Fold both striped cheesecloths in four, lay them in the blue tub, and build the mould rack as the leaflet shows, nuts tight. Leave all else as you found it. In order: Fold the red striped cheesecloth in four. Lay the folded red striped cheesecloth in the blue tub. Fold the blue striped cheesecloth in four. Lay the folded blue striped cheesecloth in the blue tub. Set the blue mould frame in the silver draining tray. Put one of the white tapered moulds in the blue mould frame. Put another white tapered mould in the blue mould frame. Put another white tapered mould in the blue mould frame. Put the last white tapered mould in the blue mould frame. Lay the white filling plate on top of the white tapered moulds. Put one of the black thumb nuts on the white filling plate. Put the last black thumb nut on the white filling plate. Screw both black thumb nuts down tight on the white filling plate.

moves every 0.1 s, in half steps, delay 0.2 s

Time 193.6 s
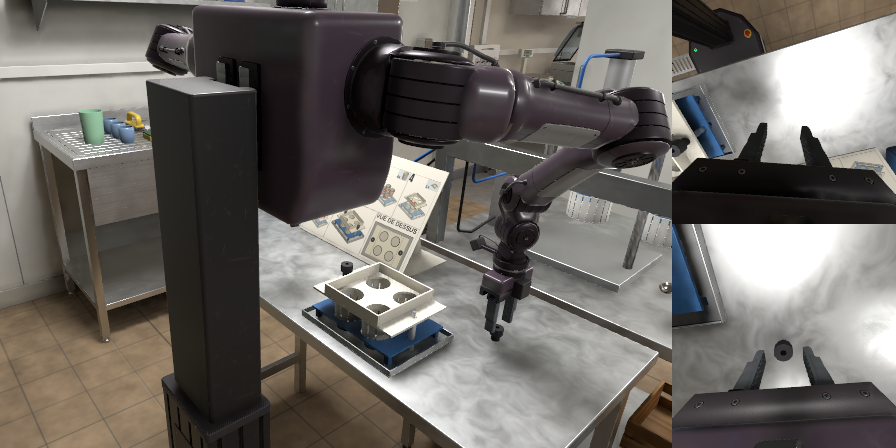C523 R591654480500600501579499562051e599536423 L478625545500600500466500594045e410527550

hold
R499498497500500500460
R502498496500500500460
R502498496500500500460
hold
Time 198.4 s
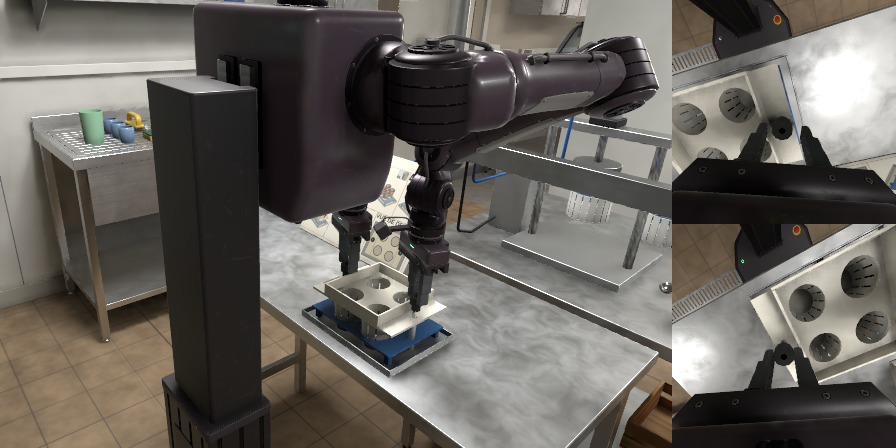C523 R545631468500600501466499594027e596520434 L512635507500600500466500594045e473537562

hold
hold
R498498499
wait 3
R498502499
R499506497
R499508497
R501510498
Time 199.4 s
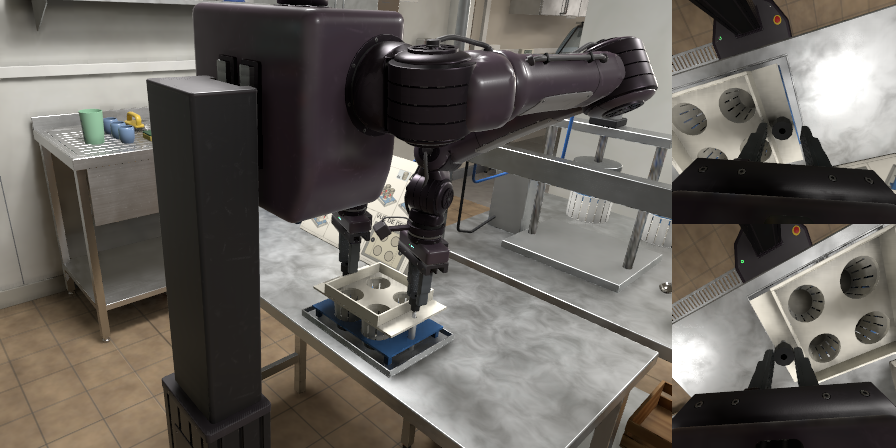C523 R544632468500600501466499594027e596520435 L512635507500600500466500594045e473537562

R501510498
R499498497
hold
R500496500
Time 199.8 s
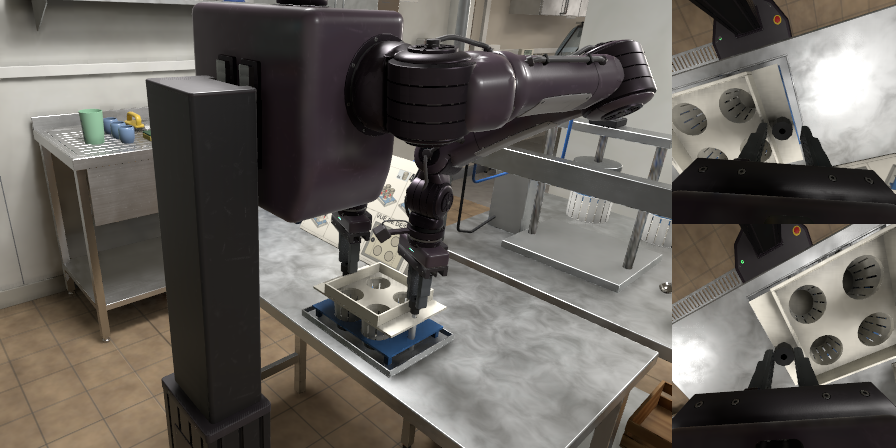C523 R544633468499600500466499594027e596521435 L512635507500600500466500594045e473537562

hold
hold
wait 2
R499502497
R499504497
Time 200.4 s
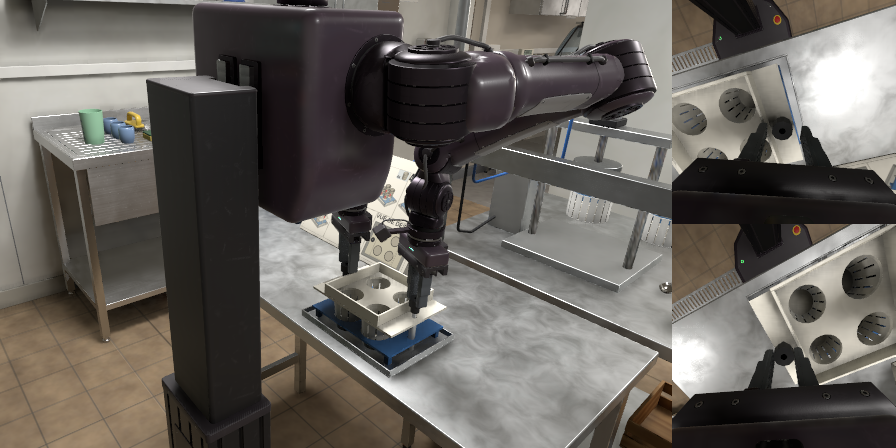C523 R544633468500600500466499594027e596521435 L512635507500600500466500594045e473537562

R499508497
R501512498
R500510500
R500508500501500498500
R499498497500500500500
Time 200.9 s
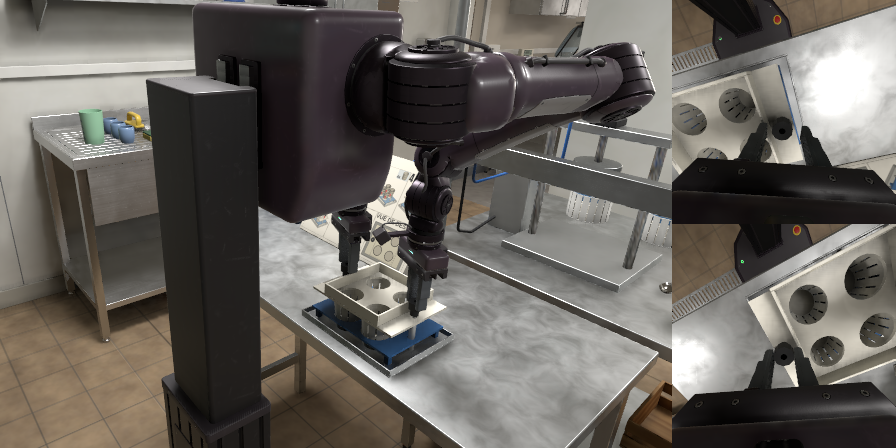C523 R544635468499600500466500594027e596522435 L512635507500600500466500594045e473537562

R501498498
hold
hold
hold
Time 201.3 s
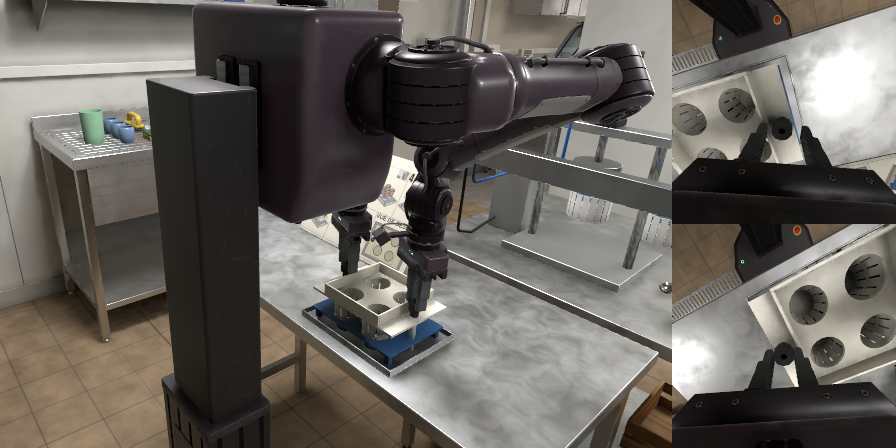C523 R544635468499600500466500594027e596522435 L512635507500600500466500594045e473537562

hold
R500498500501500498500 L498498495
L496496494
L496496494
L498496495
hold
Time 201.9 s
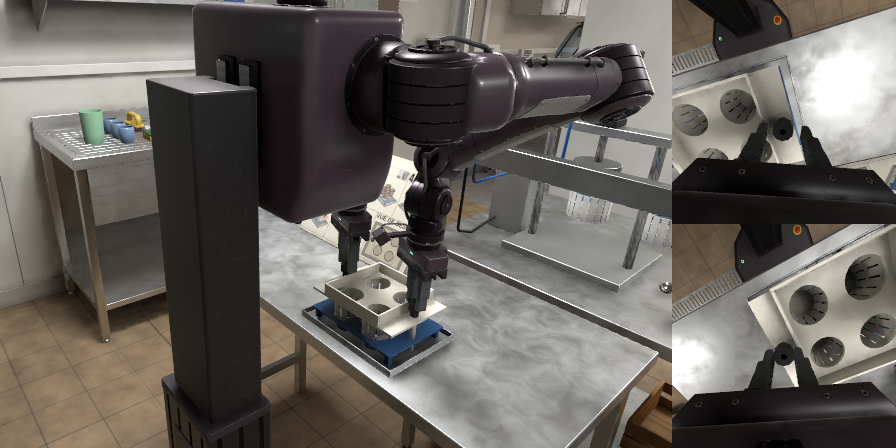C523 R544635468499600500466500594027e595522435 L512634506500600500466500594045e473537562

hold
L499500497500500500477
hold
hold
hold
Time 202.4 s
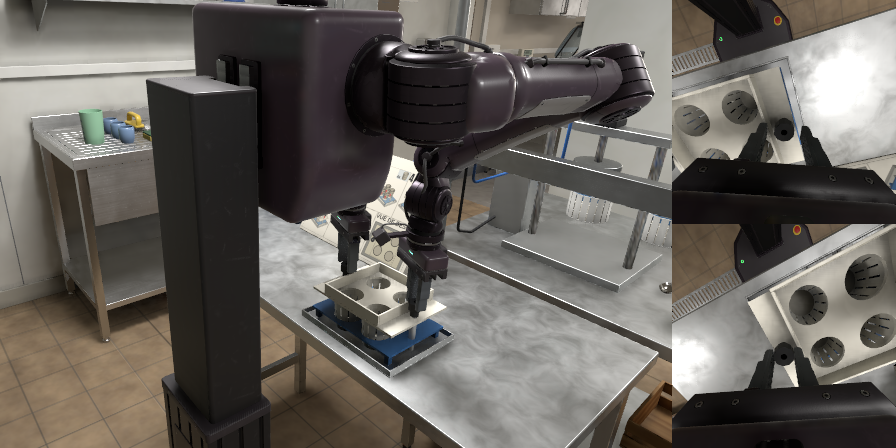C523 R544635468499600500466500594027e596522435 L512634506500600500466500594045e473537562

hold
hold
R500498500501508498505 L499498497500508500500
R500500500501546498500 L499498497500546500500
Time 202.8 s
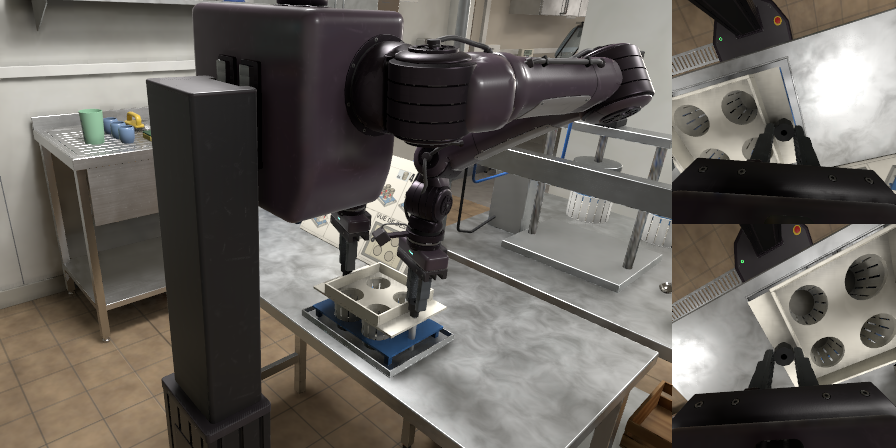C523 R544635468499600500466500594027e596522435 L511634506500600500466500594026e473537562

R500500500500586500500 L501500498500586500500
R500500500500604500500 L501500498500604500500e513480501
R500500500500608500500 L501500498500606500500
R500500500500608500500 L501500498500606500500
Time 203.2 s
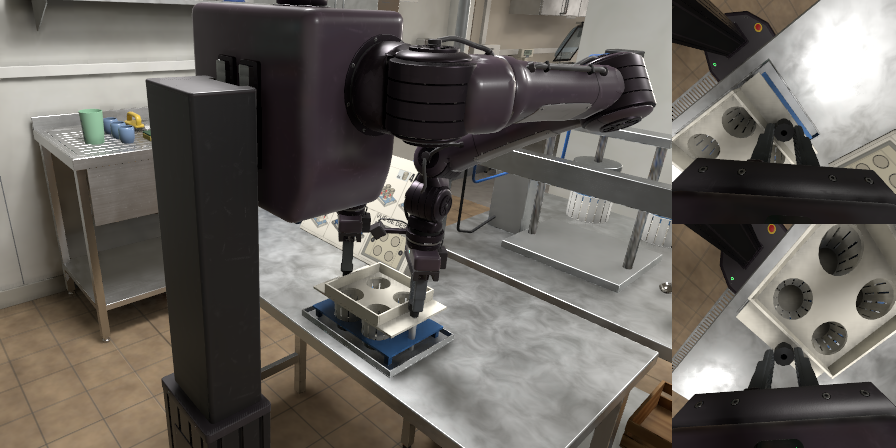C523 R544635468500600500509500600027e596525434 L511634506500600500509500600025e474536562

R500500500502608501500 L501500498500606500500e511482500
R500500500502610501500 L501500498500608500500
R500500500500608500500 L501500498500608500500e514480497
R500500500500608500500e500522489 L499500497500608500500
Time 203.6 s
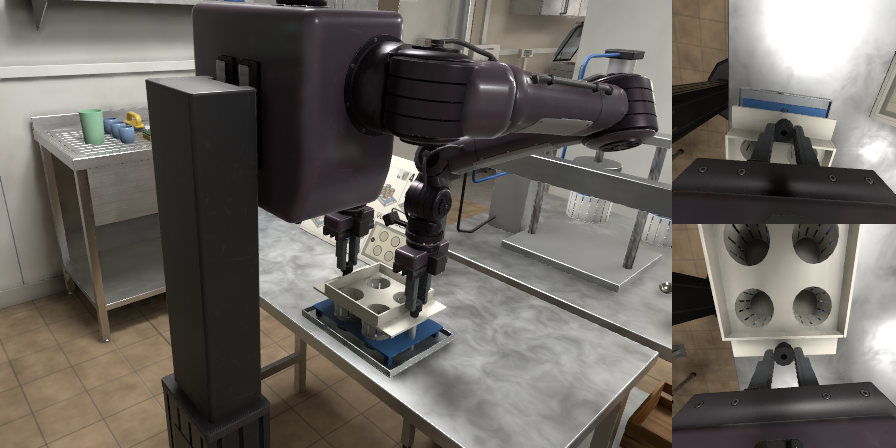C523 R544635468500600500579500562027e597531430 L511634506500600500579500562025e476532562

R502500501502610501500 L499500497500606500500
R502498501502610501500 L499500497500606500500
R502498501500608500500 L499500497500608500500e517476496
R502498501500608500500e501510492 L499500497500608500500
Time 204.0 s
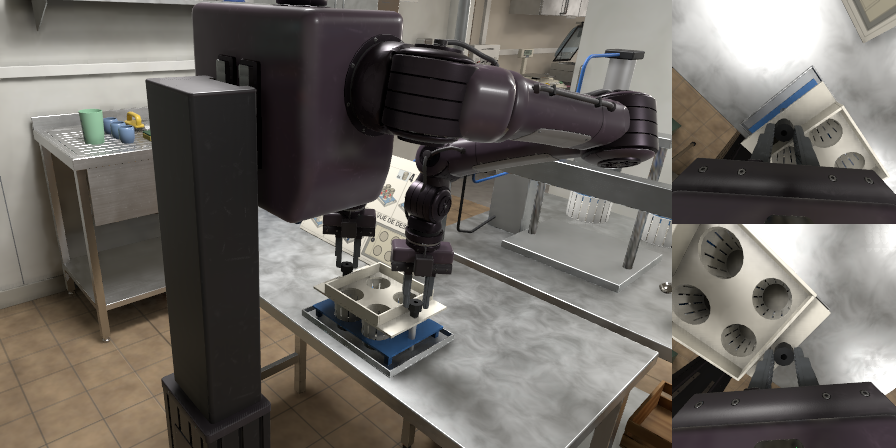C523 R544635468500600500599500485027e598537427 L511634506500600500599500485025e479528561

R502498501501608498500e501494503 L499500497500608500500e503498499
R504500502501608498500 L499500497500608500500
R504500502501610498500e502494501 L499500497500606500500e502506501
R504500502501610498500e502490505 L499500497502606501500e502506501
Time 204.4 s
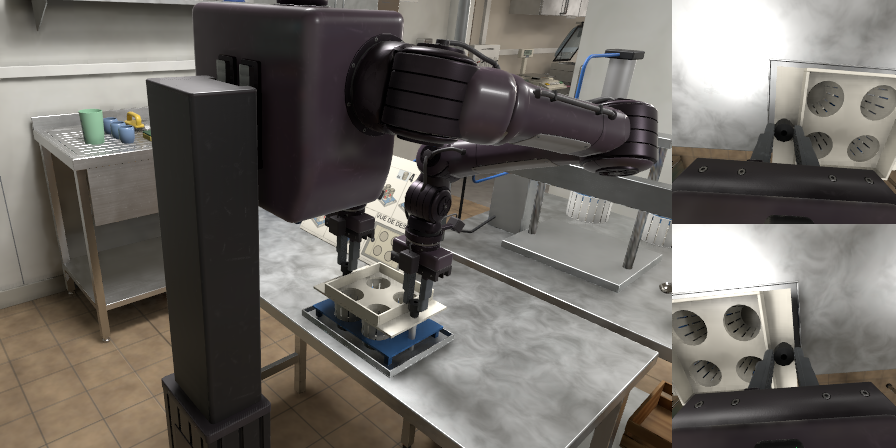C523 R544635468499600500557500418027e598539425 L512634506500600500556500417025e482524560

R504500500500608500500 L499500497500608500500
R504500500500608500500e502502496 L499500497500608500500e496500500
R504500500501608498500e500494504 L499500497500606500500
R503500499499608497500 L501500498499606502500e499504502
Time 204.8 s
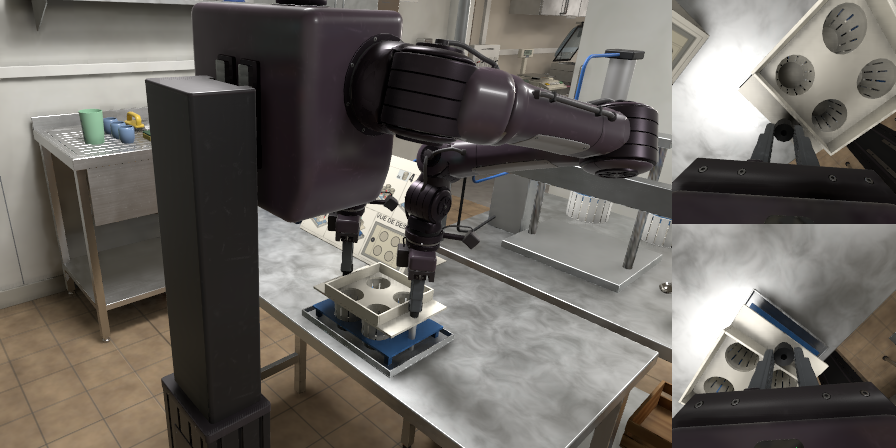C523 R544635468499600500478500402027e598540425 L512634506500600500478500403025e482524560

R503500499498608499500e500496504 L501500498501608503500e497508501
R503500499500608500500e501494503 L501500498500608500500
R503500499500608500500e502502496 L501500498500606500500e497500501
R503500499500608500500e502494501 L501500498500606500500
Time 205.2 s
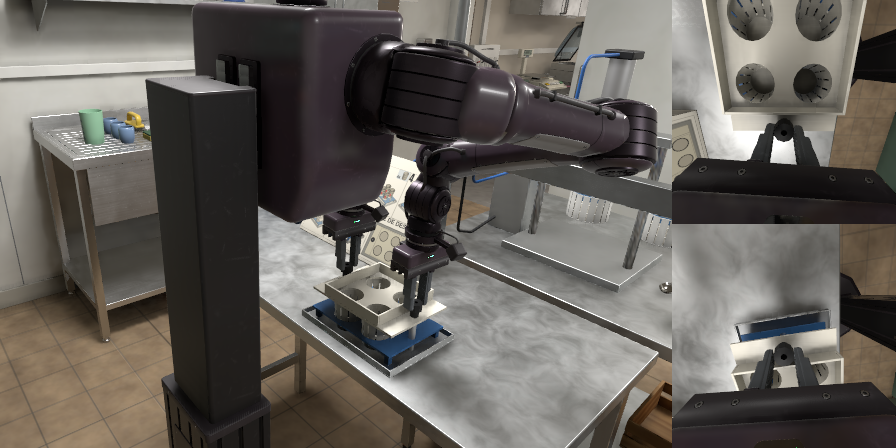C523 R544635468500600500414500449027e598539425 L512634506500600500414500450025e482525560

R503500499500602500500 L500500500500600500500
R503500499500564500500 L500500500500562500500
L501500498500522500500
R501500498500504500500
